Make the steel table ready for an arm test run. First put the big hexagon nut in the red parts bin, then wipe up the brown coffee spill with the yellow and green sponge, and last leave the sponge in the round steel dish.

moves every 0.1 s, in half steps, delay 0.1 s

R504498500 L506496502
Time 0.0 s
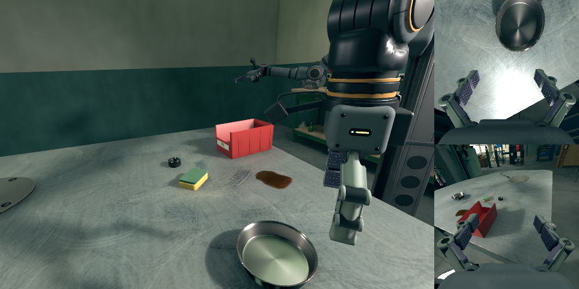C521 R541516563434522428429513569106e647507558 L543547306500600500539500592106e608467351

L504496502
L502498504500502502500
L498500506502502504500
L493502508502504506500
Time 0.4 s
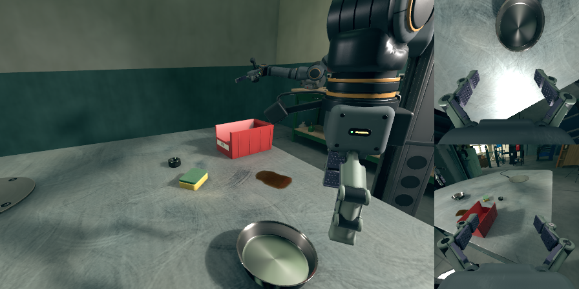C521 R541516562434522428429513569106e647507558 L543547307500600500539500592106e608468351

L485504511503506508500
L479508516503510510500
L470512524505512512500
L460514531505516514500
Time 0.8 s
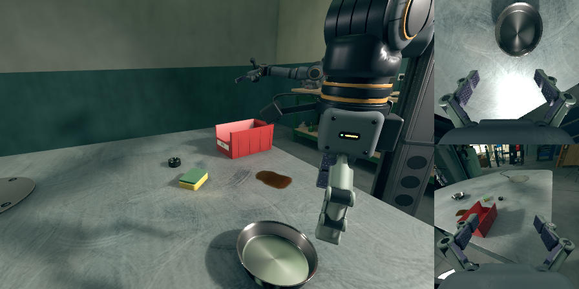C521 R541516562434522428429513569106e647507558 L540548308495600502543500591106e608470352

L449516540505518514500
L438516554507520517500
L427522571507518517500
L415528596509510515500
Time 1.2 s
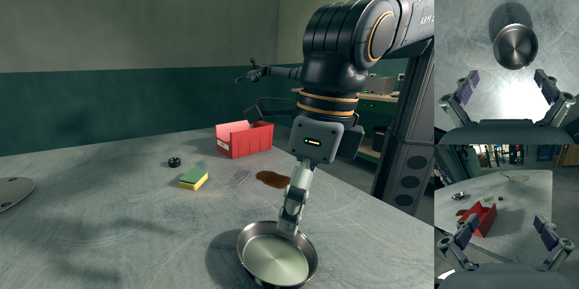C521 R541516562434523428429513569106e647507558 L531551315488599507552500586106e604477355

L400538627511498513500
L384540664513484509500
L367530697516476507500
L353504724514474505500
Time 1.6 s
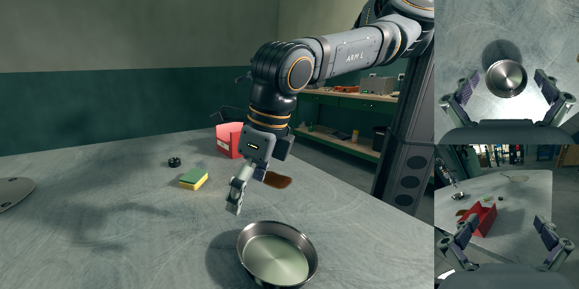C521 R541516562434523428429513569106e647507558 L514558336481597513550498587106e596485364

L346468739512476507500
R504498502 L346430747509478511500
L352394746507480515500
L362364737505482518500
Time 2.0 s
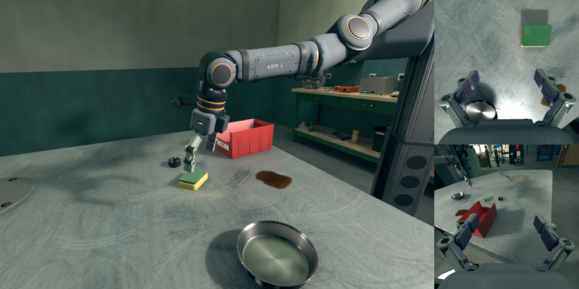C521 R541516563434523428429513569106e647507558 L488554374476595517537493592106e581488384

L379340722503484520500
L397326705500486522500
L418322685500488524500
L436326662500490524500
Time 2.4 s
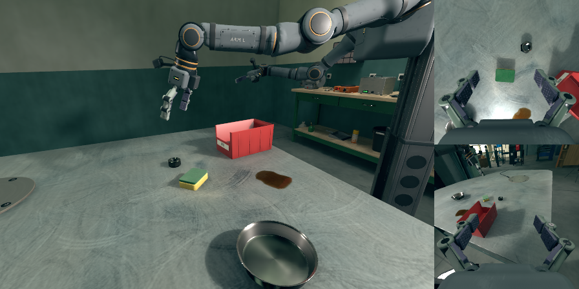C521 R541516563434522428429513569106e647507558 L467529411464592515529495596106e570478405

L456340635500490522500
L470360608501492520500
L482388581499494516500
L492420554499496512500
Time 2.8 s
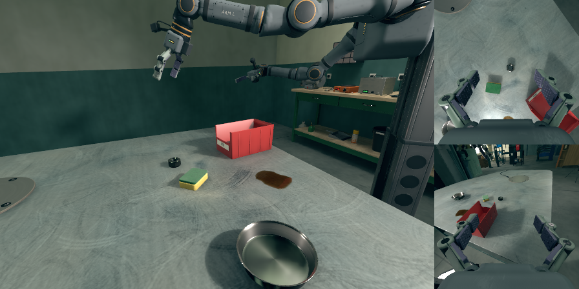C521 R541516563434522428429513569106e647507558 L458503433452587513524499597106e566467419

L498454530
hold
L506494502502500502500
hold
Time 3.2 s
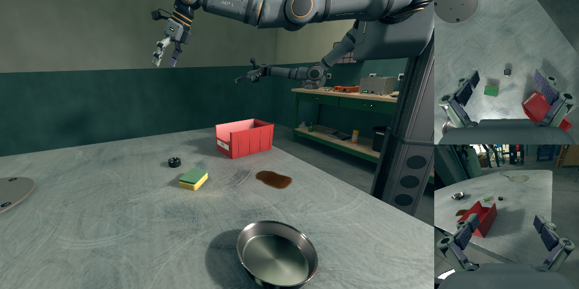C521 R541516563434522428429513569106e647507558 L456496439449585512523500597106e566462423

hold
hold
R502484496502498504500 L508520499500500500491
R501472492505498508500 L508542499500500500481
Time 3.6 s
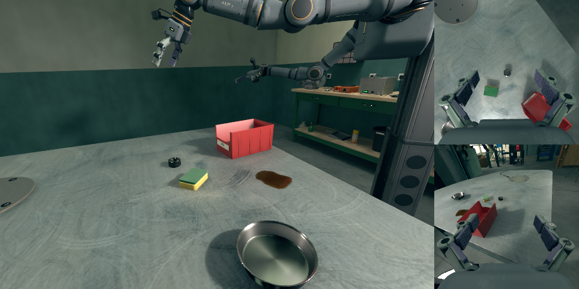C521 R541516563434522428429513569106e647507558 L457496439449585512523500597106e566463423

R501462488507496511500 L506562498
R501466488507498509500 L506566498500500502477
R503476492504498506500 L506560498
L508548499
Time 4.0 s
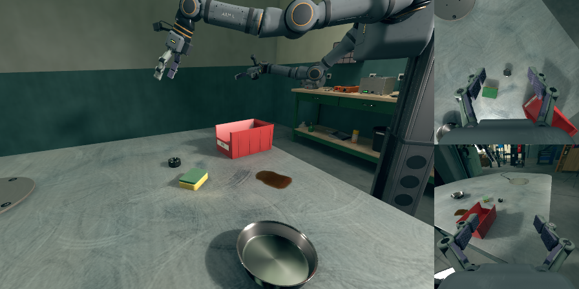C521 R541511561434522428427507568106e647507558 L457505439449585512523500597082e567467423

R504494498 L506528498500500500500
hold
L506500500
hold
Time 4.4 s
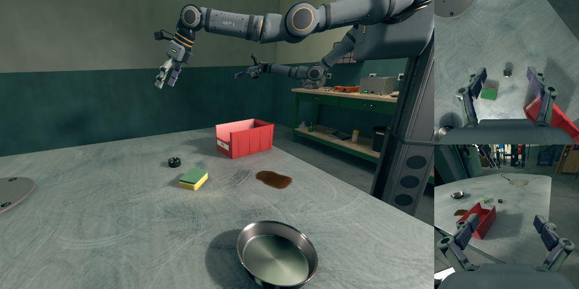C521 R541510561434521428427506568106e647507558 L456511438449585512523500597082e567470423

hold
hold
hold
hold
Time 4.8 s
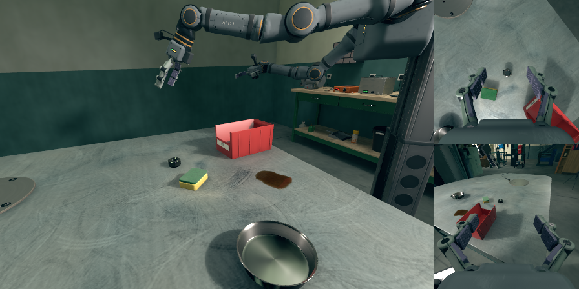C521 R541510561434521428427506568106e647507558 L456511439449585512523500597082e567470423

R504496500
R506496498
hold
hold
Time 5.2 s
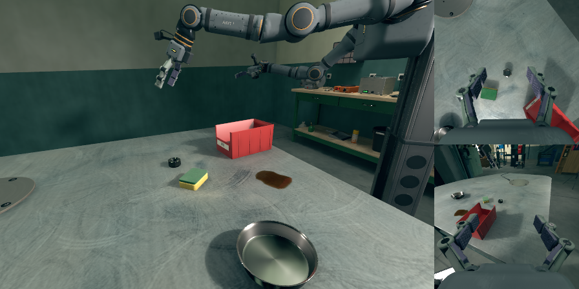C521 R541510561434521428427506568106e647507558 L456511439449585512523500597082e567470423

hold
hold
L508500499
R502504500e492502499 L508506499e500504502
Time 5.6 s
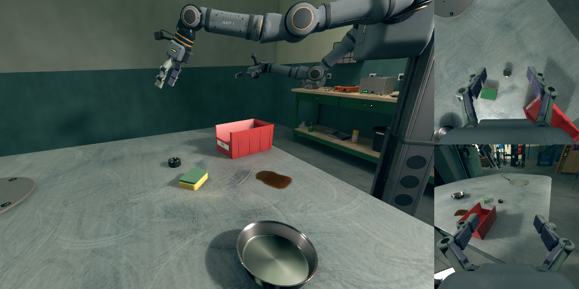C521 R541510561434521428427506568106e648507558 L456511439449585512523500597082e567470423

R502514500e492512499 L508516499e500512502
R502528498e492526499 L506526498e498522502
R502538498e494538500 L506536498e498532502
R502548498e494546500 L506546498e498540502
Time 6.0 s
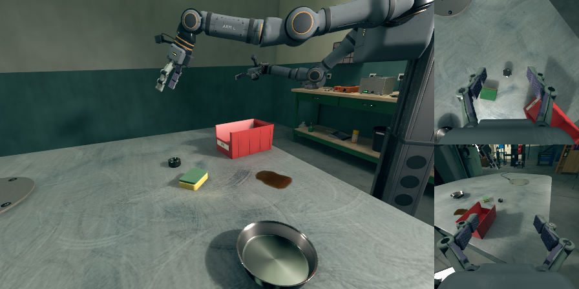C521 R541513561434521428427506568106e648509558 L457514439449585512523500597082e567473423

R504558500e494550500 L506556498e500548502
R504564500e494552498 L506564498e500550502
R504564500e494552498 L506564498e500550502
R504558498e494552500 L508558501e500548502
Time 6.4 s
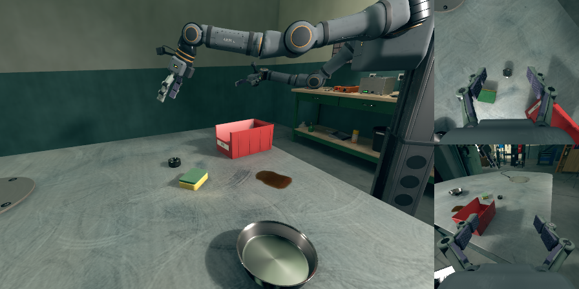C521 R541523561434521428427506568106e648518558 L456524438449585512523500597082e567481423

R502554498e494550500 L508552501e500546504
R502548498e494548500 L508548501e498546504
R502550500e492548499 L506550498e498544502
R504548500e494550500 L506550498e498544502
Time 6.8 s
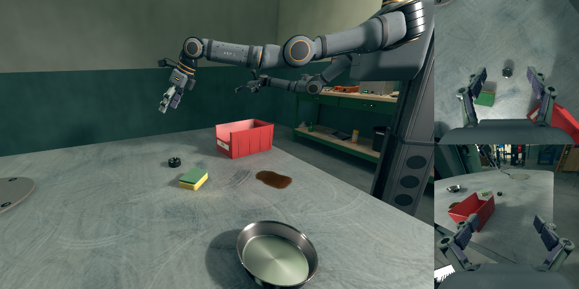C521 R541532561434521428427506568106e648527558 L457533439449585512523500597082e567491423

R504552500e494550500 L506552498e498546502
R504550498e494550500 L506550498e498546502
R502550498e494550500 L506548498e498546502
R502552498e494552500 L506550498e498546502
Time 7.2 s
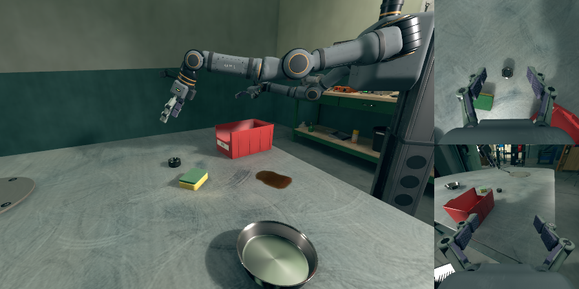C521 R541541561434521428427506568106e648536558 L457542439449585512523500597082e567499423

R502554498e494552500 L506552498e498548502
R502554500e494552500 L506552498e498548502
R502554500e494552500 L506554500e500550502
R504554500e494552500 L506554500e498550502
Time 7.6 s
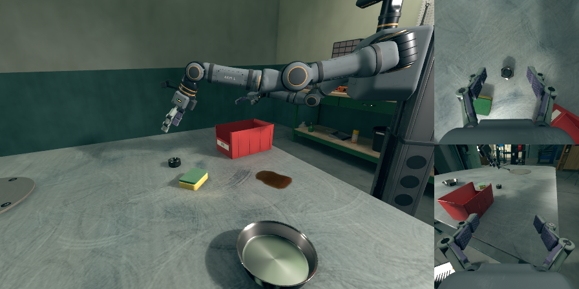C521 R541550561434521428427506568106e648545558 L457551438449585512523500597082e567508423

R504554498e494552500 L506554500e500550502
R504552498e494552500 L506552498e498548502
R502554498e494552500 L506554498e498548502
R502554500e494552500 L506554498e498550502
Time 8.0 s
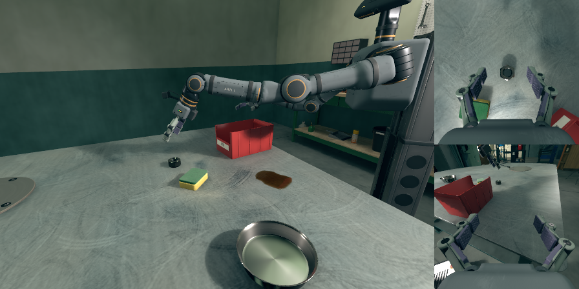C521 R541560561434521428427506568106e648554558 L457560439448585512523500597082e567518423

R502554500e494552500 L506554498e498550502
R502552500e494552500 L506552500e500550502
R504552498e494552500 L506552500e500548502
R504552498e494552500 L506550500e498548502
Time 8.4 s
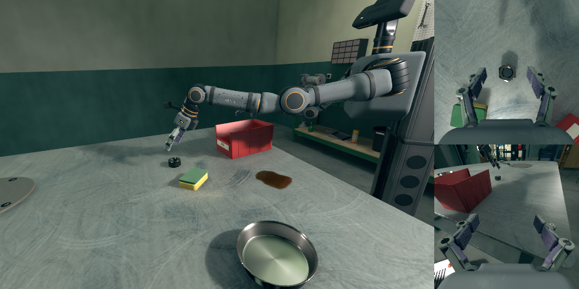C521 R541569561434521428427506568106e647564558 L457570438449585512523500597082e567527423

R504548498e494552500 L506546498e498546502
R502540500e494548502 L506538498e498544502
R502528500e494536502 L506528498e498532502
R502516500e494520502 L506516498
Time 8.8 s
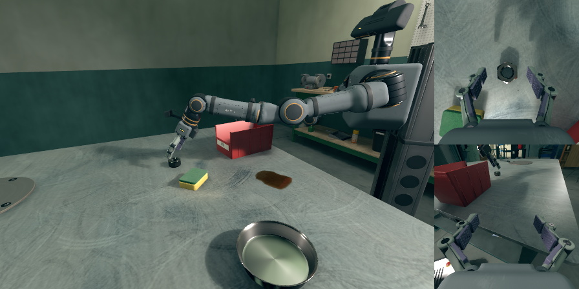C521 R541577561434521428427506568106e648573558 L457578439448585512523500597082e567536423

hold
hold
hold
L504512500502498504497
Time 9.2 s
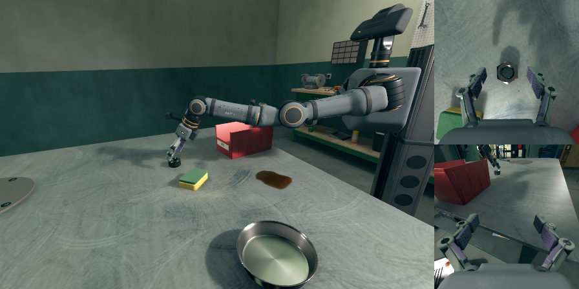C521 R542578561434521428427506568106e647576559 L457579438449585512523500597082e567539423

L502524502503496508494
L502534502503496510500
L502536500503498510490
L504532500501498508497
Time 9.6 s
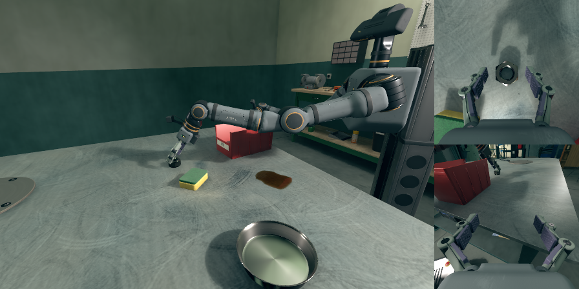C521 R541578561434521428427506568106e647576559 L456583439445583512521500598073e568544422

L504526498
L504516500
L504506500500500502500
hold
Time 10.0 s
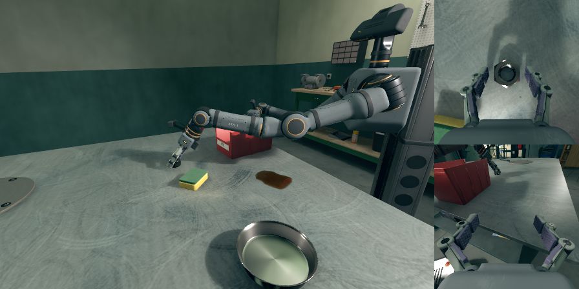C521 R541578561434521428427506568106e647576559 L456587439443581512520500598074e570549422

L504498498500500502464
hold
L504498498
hold
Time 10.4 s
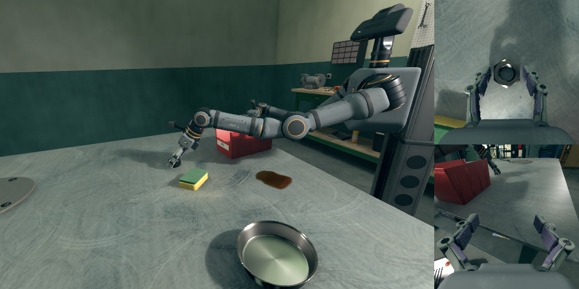C521 R541578561434521428427506568106e647576558 L456588439442581512520500598059e570549421

hold
hold
hold
hold
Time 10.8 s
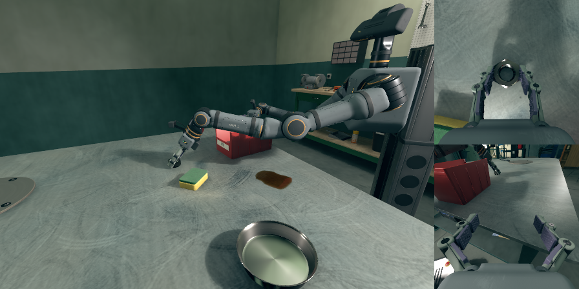C521 R541578561434521428427506568106e647576558 L456588439442581512520500598049e570550421

hold
hold
L508496499
hold
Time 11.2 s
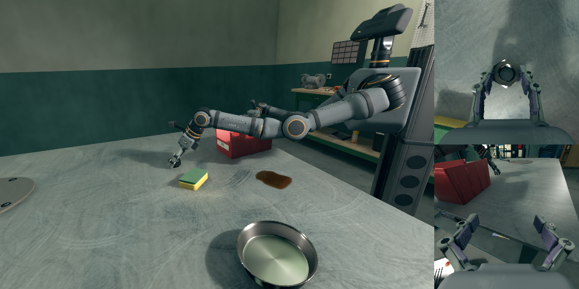C521 R541578561434521428427506568106e647576558 L456588439442581512520500598049e570550421

hold
hold
hold
R502496498 L506494498
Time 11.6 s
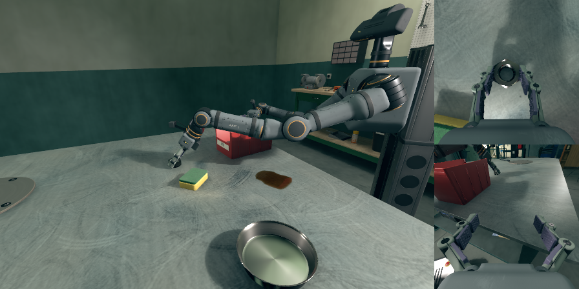C521 R541578561434521428427506568106e647576558 L457588439442581512520500598049e570551421

R502490498e494488500 L506488498e498484502
R502478498e494478500 L504476498e496472504
R504464500e494462500 L504460500e496454504
R504452500e494450500 L504446500e496444504
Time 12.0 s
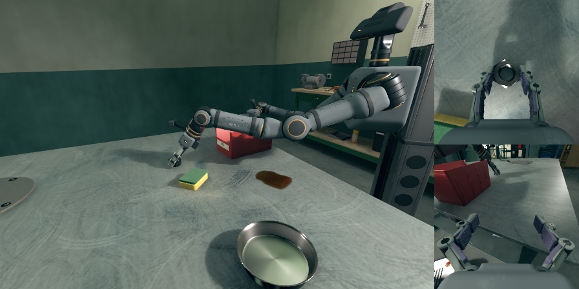C521 R541577561434521428427506568106e647575558 L457586439442581512520500598049e570550421

R504438500e494442502 L506434500e498438504
R504428498e494440502 L506424500e496434504
R504430498e494440502 L506428498e496434502
R504436500e494440500 L504434498e496434502
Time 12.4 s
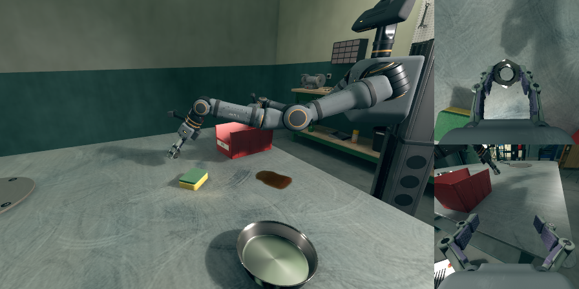C521 R541567561434521428427506568106e647567559 L457576439442581512520500598049e570541421

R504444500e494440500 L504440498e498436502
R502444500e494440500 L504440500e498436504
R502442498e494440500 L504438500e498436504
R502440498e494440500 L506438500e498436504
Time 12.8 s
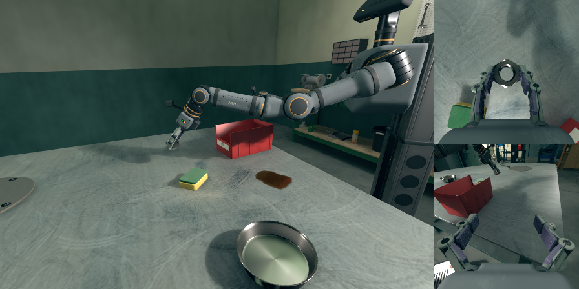C521 R541557561434521428427506568106e648557559 L457566439442581512520500598049e570532421

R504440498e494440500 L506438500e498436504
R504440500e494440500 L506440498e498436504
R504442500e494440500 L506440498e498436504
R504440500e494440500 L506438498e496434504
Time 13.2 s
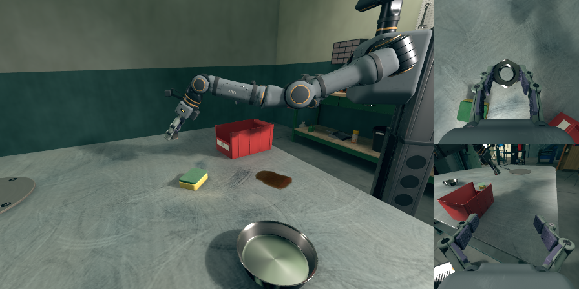C521 R541548561434521428427506568106e648548559 L457557439442581512520500598049e570522421

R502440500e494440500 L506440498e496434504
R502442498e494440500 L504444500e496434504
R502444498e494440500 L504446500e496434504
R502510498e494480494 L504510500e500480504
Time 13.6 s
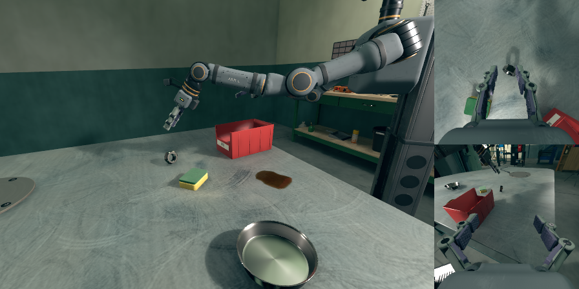C521 R541538561434521428427506568106e648538559 L457547439442581512520500598038e570513421

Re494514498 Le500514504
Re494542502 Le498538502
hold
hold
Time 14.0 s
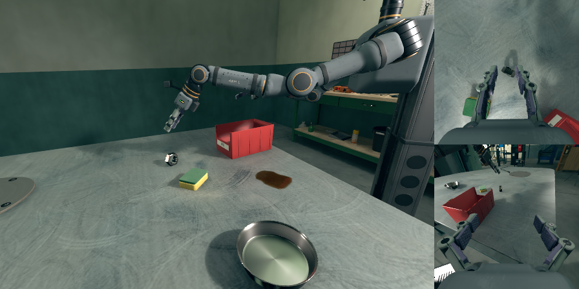C521 R541541561434521428427506568106e647538558 L457550439442581512520500598038e571513421

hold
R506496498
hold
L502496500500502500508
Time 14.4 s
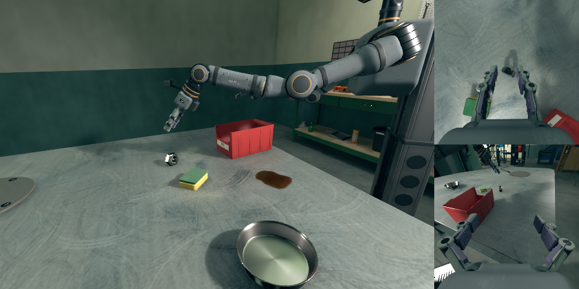C521 R542541561434521428427506568106e648540559 L457549439442581512520500598038e570515421

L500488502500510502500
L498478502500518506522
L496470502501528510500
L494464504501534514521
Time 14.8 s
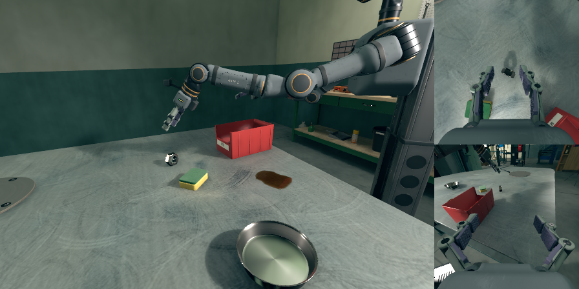C521 R541541561434521428427506568106e648540559 L456548439442580515526501596059e570514421

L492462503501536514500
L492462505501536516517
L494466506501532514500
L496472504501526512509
